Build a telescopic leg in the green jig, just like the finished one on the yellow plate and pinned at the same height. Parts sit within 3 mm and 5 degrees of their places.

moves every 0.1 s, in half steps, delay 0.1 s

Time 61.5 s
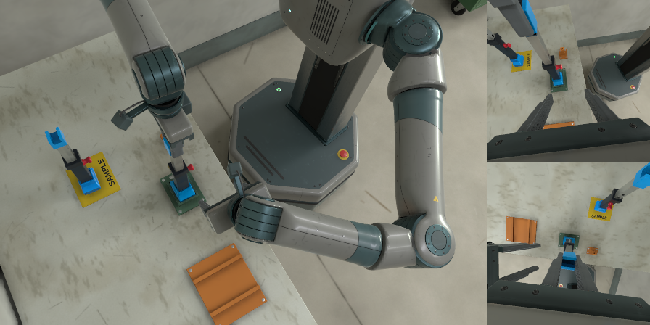C566 R475719353499600499450500587030e449664434 L500747334475586545587500550080e599710301

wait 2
R502498504501500498500
R503500505
hold
R502502504
R500502503
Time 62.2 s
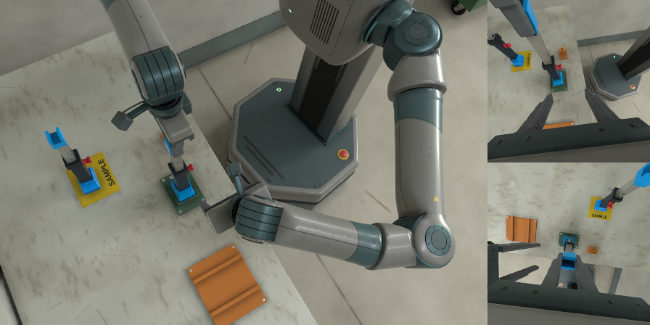C566 R476720353500600500450500587030e449664433 L500747334475586545587500550080e599710301

R499506504
R499506504
R502506504
R503504503
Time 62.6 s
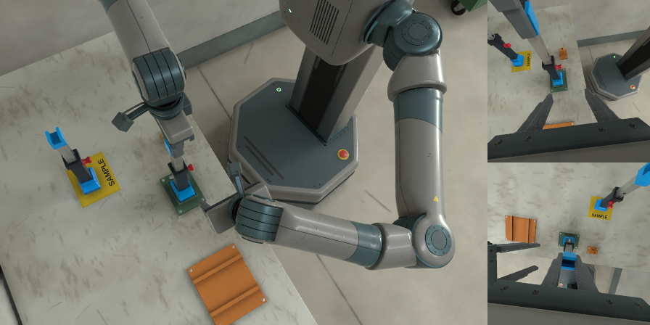C566 R475721353500600500450500587030e449665434 L500747334475586545587500550080e599710301

R502504504
R499504504
R496508505
R497512503
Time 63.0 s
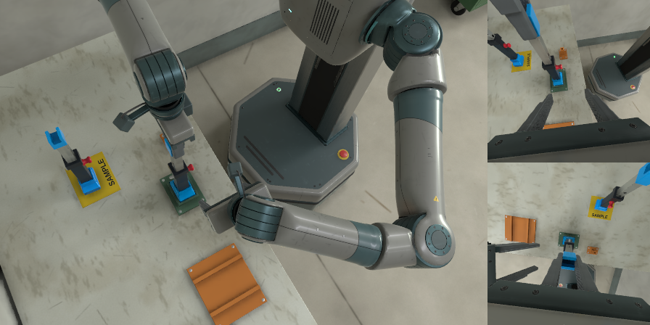C566 R475721353499600500450500587030e448665434 L501746334475586545587500550080e599710301

R500516503
R502520501
R502524501
R500528503
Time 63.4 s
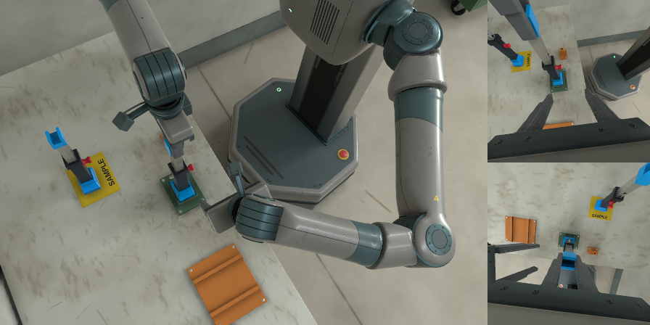C566 R475722353499600499450500587030e448665434 L501746335475586545587500550080e599710301

R499532504
R497488500499500502500
hold
hold
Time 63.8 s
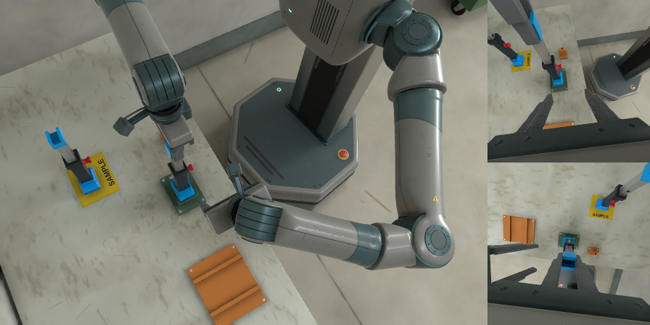C566 R475724353500600500450500587030e448666433 L500747334475586545587499550080e599710301

hold
hold
R500492503497500500500
R500492503
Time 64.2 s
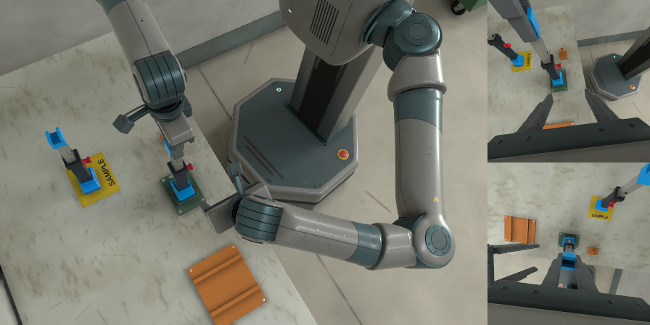C566 R475722353499600500450500587030e448666434 L500746334475586545587500550080e599710301

R500488503
R500484503
R500482503
R500484503
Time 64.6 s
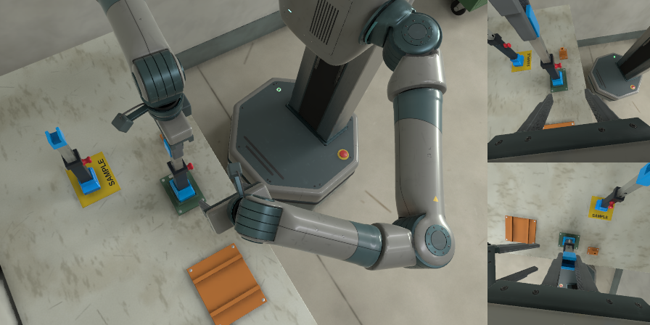C566 R475721353500600499450500587030e448665434 L500747334475586545587500550080e599710301

hold
hold
hold
R502512504
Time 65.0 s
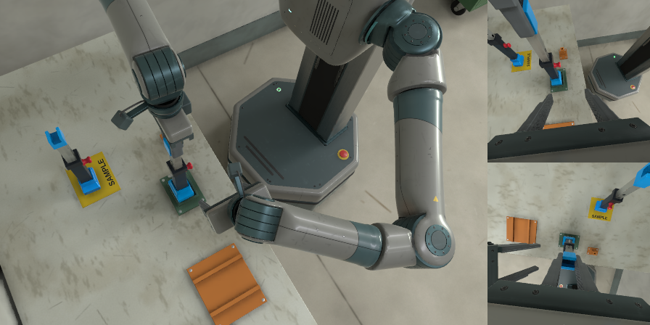C566 R475720353499600499450501587030e448664434 L500747334475586545587500550080e599710301

R502524504
R500522506501500498500
R499514504503500500526
hold
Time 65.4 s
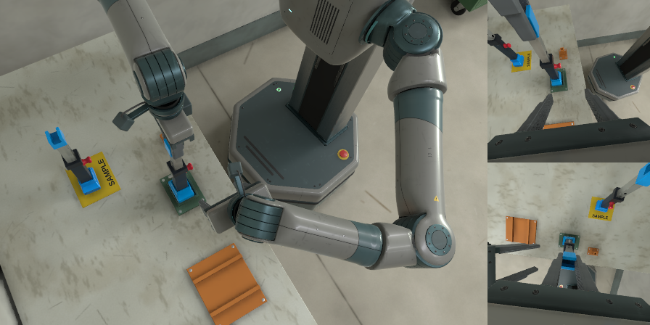C566 R475722353499600499450501587030e448666434 L501746335475586544587500550080e599710301

hold
hold
hold
hold
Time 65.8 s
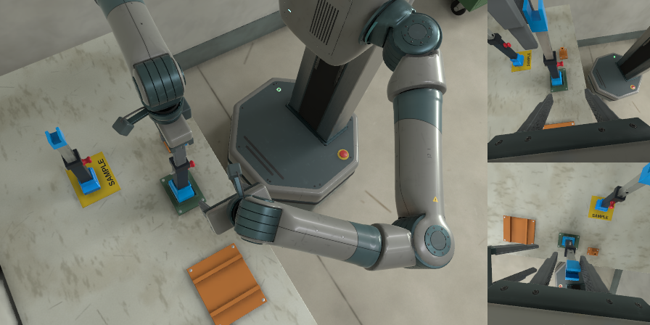C566 R475724353499600500450500587056e448666434 L500747334475586545587499550080e599710301

R502496504
R511492509
R524486515
R542478528
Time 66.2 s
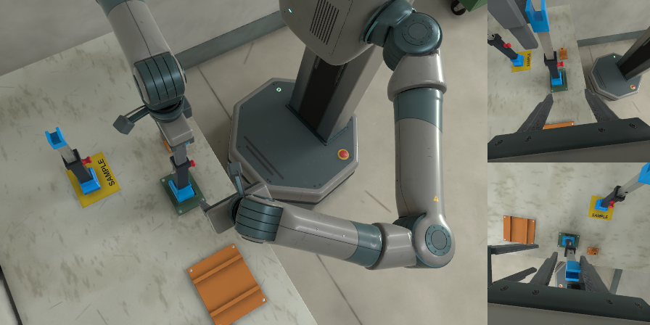C566 R476723354499600500450500587056e448666434 L500747334475586545587500550080e599710301

R555474537
R564476548
R569484557500500500510
R574490570
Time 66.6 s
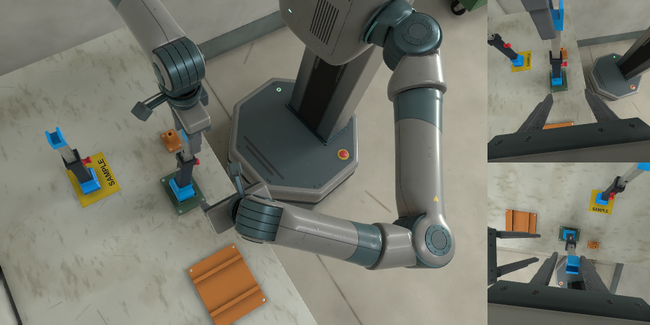C566 R486719360499600500450500587056e448662436 L500746334475586545587500550080e599710301

R578494578500500497515e491482519
R569496576
R556500567501500498504
R539502550
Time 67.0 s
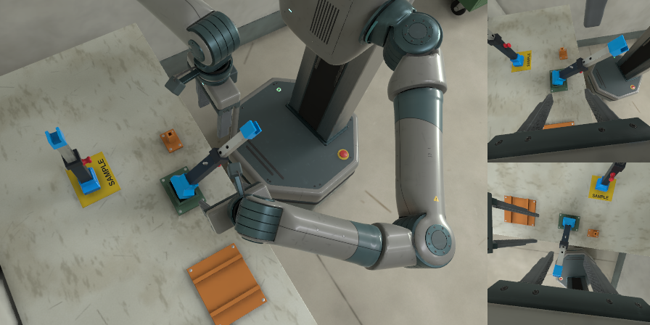C566 R499719373499600499450501587080e446659440 L500746334475586545587500550080e599710301

R527500534
R516500519
R508498509
hold
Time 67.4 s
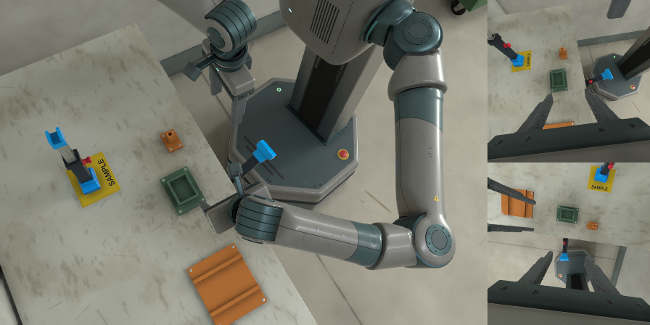C566 R504719378499600499450500587080e446658440 L500747334475586545587500550080e599710301

R502498504
hold
hold
hold
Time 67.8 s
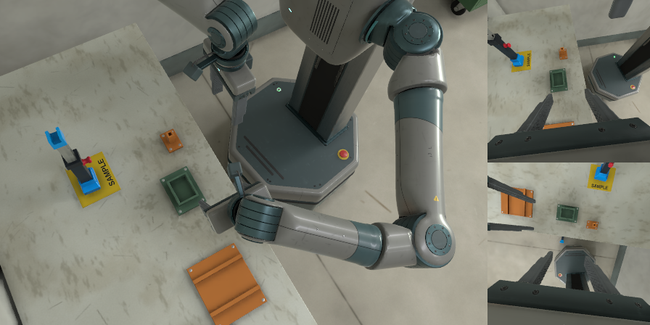C566 R504719378499600500450500587080e446658440 L500747334475586545587500550080e599710301

hold
hold
hold
hold
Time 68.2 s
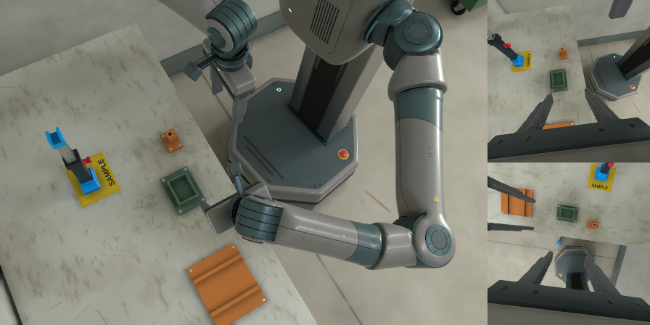C566 R504719378499600500450500587080e446658440 L500747334475586545587500550080e599710301

hold
hold
hold
B495502500
B486507500
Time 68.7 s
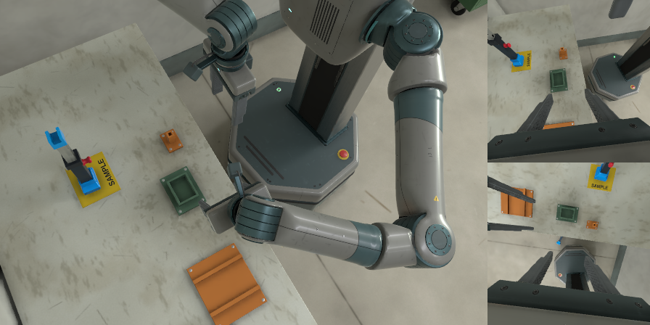C566 R504719378499600500450500587080e447658440 L500747334475586545587500550080e600710301

B475512499
B465516499
B456520499
B450523499
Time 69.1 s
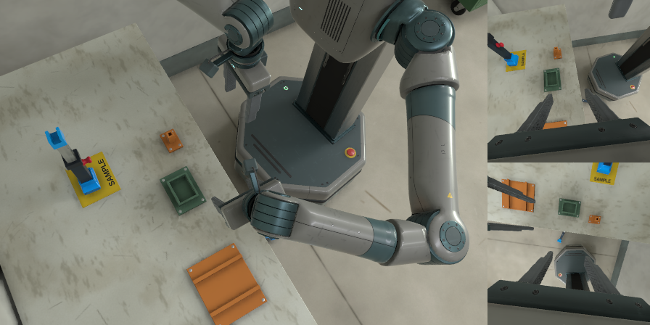C566 R514719381500600500450500587080e457658443 L510747337475586545587499549080e610710304

B445526499
B442527499
B441527499
B442527499
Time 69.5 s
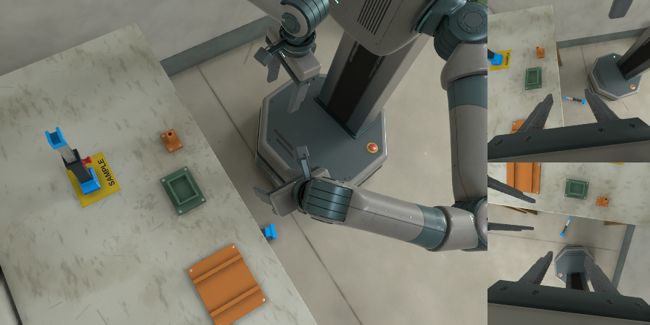C566 R542719389499600500451500587080e489658452 L539747345475586545587500549080e641710312

B446525499
B451523499
B458519500
B467515500
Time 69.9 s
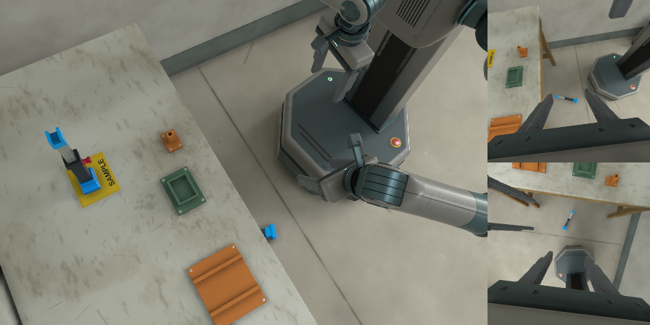C566 R567719395499600500451500587080e511658459 L563746352475586545587500549080e663710318

B478511500
B488506499
hold
hold
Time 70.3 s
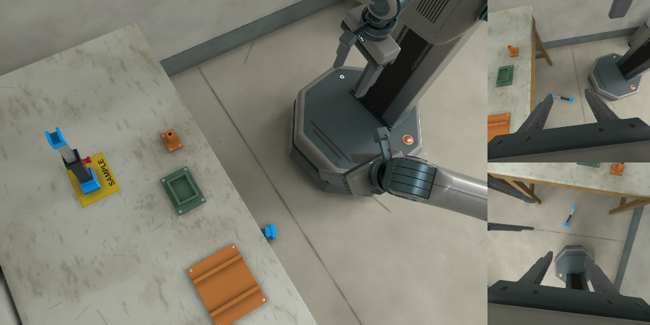C566 R576719398499600500451500587080e518658461 L572746354475586545587500549080e670710320

hold
hold
hold
R502500504 L502500504
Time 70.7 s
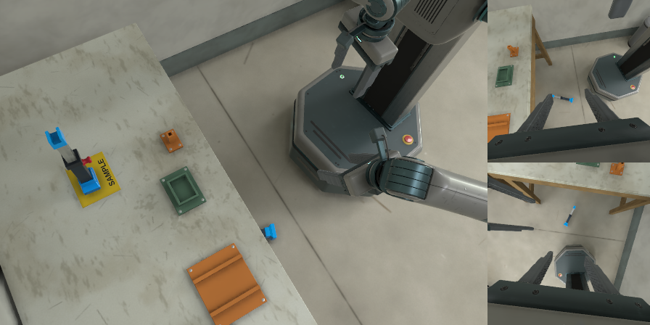C566 R575719398499600500451500587080e518658460 L571747354475586545587500549080e670710320

R497508503e498512499 L497508503e494510500
R497518503e498522499 L497516503e494520500
R500526503e498532499 L500526503e494530500
R500536503e498542499 L500534503e497540500
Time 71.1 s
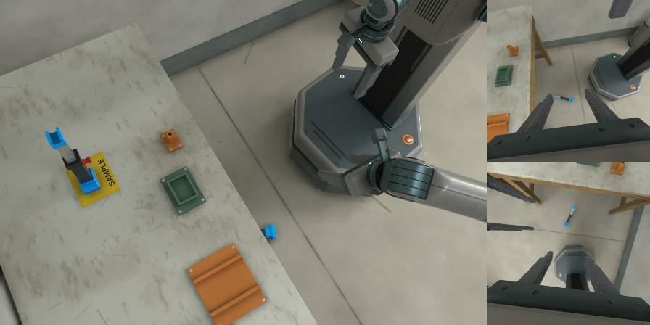C566 R575721398499600500451500587080e518659461 L571748354475586545587500549080e670711320

R500544503e498550499 L500544503e497546500
R500554503e498556499 L500554503e497554500
R500556503e498558499 L500558503e497556500
R500556503e498558499 L502556501e497556500
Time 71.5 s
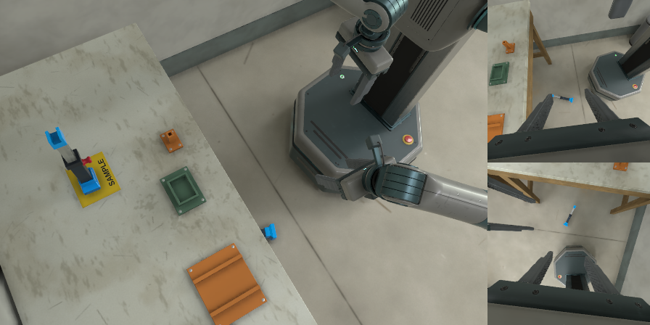C566 R575730398499600500451500587080e518670461 L571758354475586545587500549080e670722320

R500554503e498558499 L502552501e497556500
R502552504e498556499 L502550504e497554500
R502550504e498556499 L502548504e496554502
R500546503e498552499 L500546503e496550502
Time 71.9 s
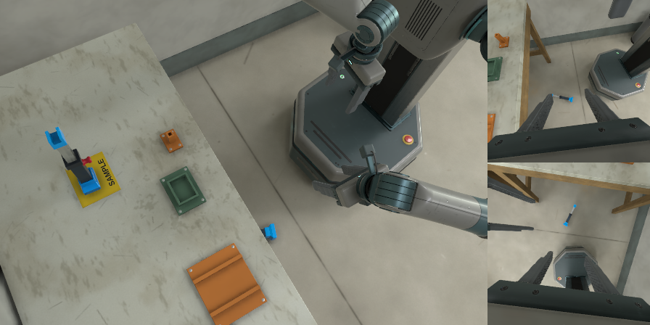C566 R575740398499600500451500587080e518680460 L571768354475586545587500549080e670731320

R500544503e498550499 L500544503e496548502
R500538503e501546498 L500540503e494544500
R500542503e501548498 L500542503e496548499
R500548503e500552500 L500546503e497550500
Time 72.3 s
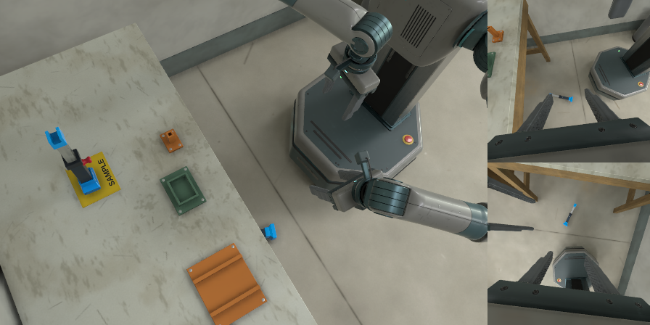C566 R575748398499600500451500587080e518688460 L571776354475586545587500549080e670740320

R500550503e498554499 L500548503e497552500
R500546503e498552499 L500546503e497550500
R500544503e500550497 L500544503e497548500
R500542503e501548498 L500542503e497548500
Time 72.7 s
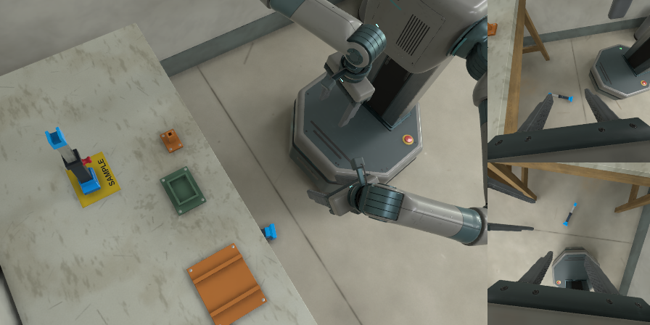C566 R575757398499600500451500587080e518697460 L571785354475586545587500549080e670749320

R500546503e501552498 L500546503e497550500
R500550503e498556499 L502550501e497554500
R500548503e498554499 L502548501e497552500
R502546501e498552499 L500546500e497550500
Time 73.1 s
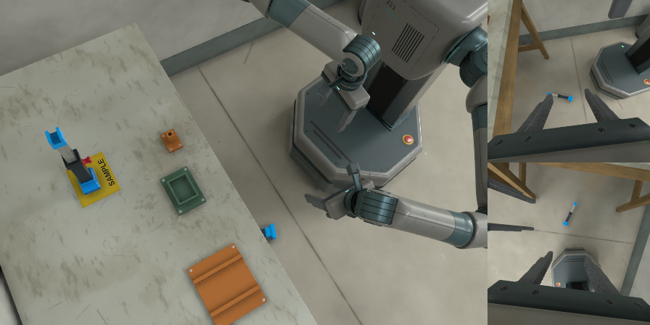C566 R575765398499600500451500587080e518704460 L571793355475586545587500549080e670755320

R502544501e501550498 L500544503e494548500
R500550503e501554498 L500548503e496552502
R500552503e498556499 L500550503e497554500
R500548503e498554499 L500548503e497552500
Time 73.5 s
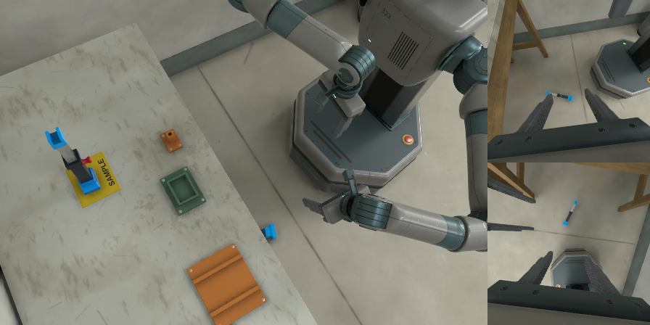C566 R575775398499600500451500587080e518715460 L571803354475586545587500549080e670767320

R500546503e500550500 L500546503e497550500
R500544503e500550500 L500544503e496550499
R500540503e502548501 L500540503e494548500
R500532503e501542498 L499530502e494540500
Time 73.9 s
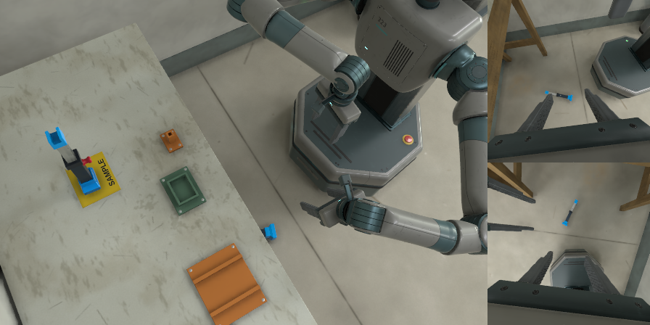C566 R575784398499600500451500587080e518724461 L571812355475586545587500549080e670775320

R500520503e501530498 L499520502e494528500
R500510503
hold
L502500501
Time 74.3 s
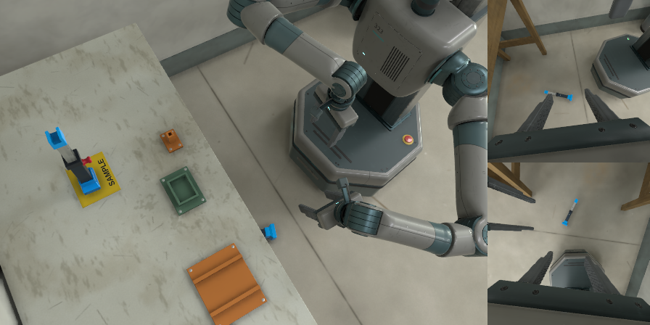C566 R575788398499600500451500587080e518727461 L571815354475586545587500549080e670779320

hold
hold
hold
hold
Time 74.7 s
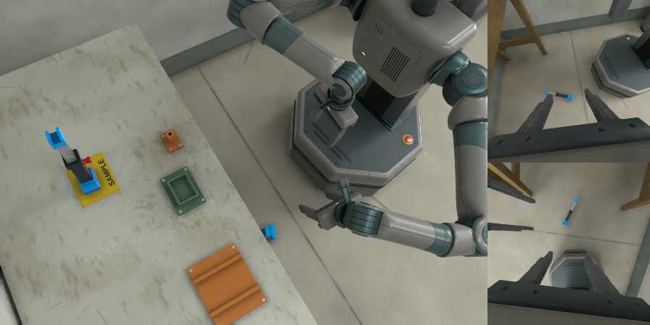C566 R575788398499600500451500587080e518727461 L571815354475586545587500549080e670779320

R502502501 L500502503
R502510501e501514498 L500508503e497514500
R502520501e501524498 L500518503e497524500
R500530503e500536500 L499530502e497534500
R499538502e498544499 L499538502e497542500
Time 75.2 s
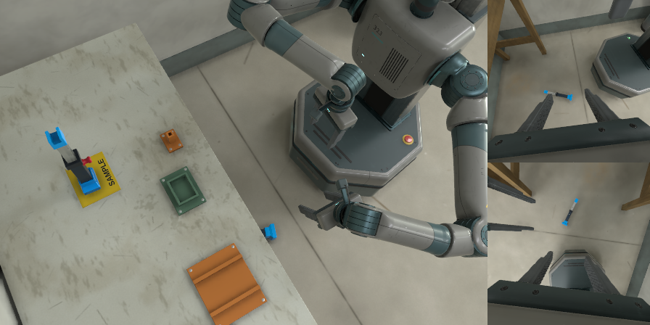C566 R575790398499600500451500587080e518729461 L571818355475586545587500549080e670781320

R499548502e498552499 L500548503e497550500
R500558503e497558497 L502556501e499558502
R500556503e497558497 L502556501e499556502
R500552503e498554499 L502550501e499552502
